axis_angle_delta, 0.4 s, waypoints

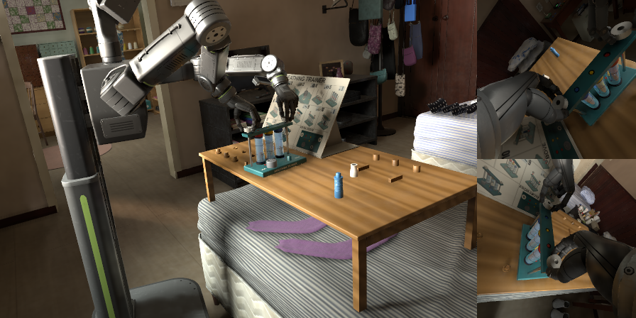R 444 -96 377, -1 0 -100, 97 -23 -1, 25, tips 13 23 104, 19 60 106, 3 61 105, -11 55 102, -23 57 92. L 605 -41 377, 0 2 -100, -13 99 2, 25, tips 15 -20 105, 20 -58 106, 5 -57 105, -8 -34 49, -18 -33 44. Base. Camera 107 -1346 698, 22 92 -31, 96 -26 -10

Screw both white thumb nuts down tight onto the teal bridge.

right position: -0.1 -0.3 0.0; rotation: 0.00 0.00 1.00 57.1; gripper: 3.2; thumb: -0.1 -0.5 0.0; index: 0.0 0.3 0.0; middle: 0.0 0.2 0.0; ring: 0.0 0.8 0.0; little: 0.0 0.8 0.0
left position: -0.2 -0.2 0.0; rotation: -0.01 0.00 1.00 56.6; gripper: 3.3; thumb: 0.0 0.4 0.0; index: -0.1 -0.4 0.0; middle: 0.0 -0.4 0.0; ring: 0.0 0.0 0.2; little: 0.0 0.0 0.0
base: 0.0 0.1 0.0
